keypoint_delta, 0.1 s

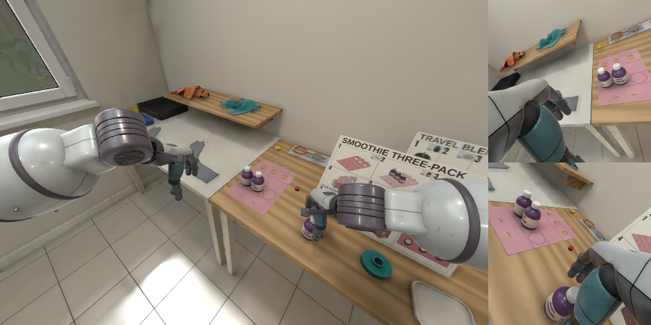R 227 505 337, 1 100 0, 15 0 99, 84, tips 21 6 153, 30 110 155, 6 110 155. L -182 387 397, 0 100 0, -15 0 -99, 84, tips 21 -6 154, 30 -110 154, 6 -110 154. Base. Head 9 38. Camera 583, 0 61 79, 100 0 0

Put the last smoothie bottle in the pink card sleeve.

R500528501499500496501500505t500500500i500500500m500500500 L500500500500500495501499504t500500500i500500500m500500500 B500500500 E499500
